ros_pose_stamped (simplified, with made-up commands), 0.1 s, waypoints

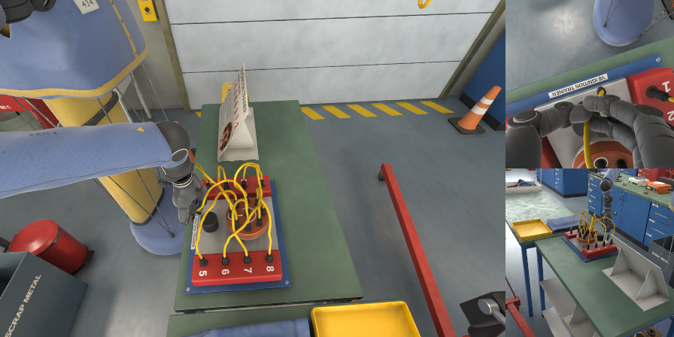R 516 -406 111, -2 6 -100, 14 99 6, 0, tips 0 -9 157, 15 0 157, -15 8 159. Base. Camera 793 -788 808, -13 65 -75, 98 18 -1
pose: {position: {x: 0.5158, y: -0.4065, z: 0.1114}, orientation: {x: -0.068, y: -0.997, z: -0.031, w: 0.012}}
gripper: {position: 0.0000}
thumb: {thumb_x: 0.0000, thumb_y: -0.0091, thumb_z: 0.1572}
index: {index_x: 0.0152, index_y: 0.0000, index_z: 0.1566}
middle: {middle_x: -0.0152, middle_y: 0.0076, middle_z: 0.1585}
base: {forward: 0.0000, left: 0.0000, turn_left: 0.000}

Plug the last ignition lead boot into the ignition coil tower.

pose: {position: {x: 0.5152, y: -0.4061, z: 0.1112}, orientation: {x: -0.068, y: -0.997, z: -0.032, w: 0.013}}
thumb: {thumb_x: 0.0000, thumb_y: -0.0149, thumb_z: 0.1562}
index: {index_x: 0.0152, index_y: 0.0127, index_z: 0.1585}
middle: {middle_x: -0.0152, middle_y: 0.0136, middle_z: 0.1585}
base: {forward: 0.0000, left: 0.0000, turn_left: -0.001}
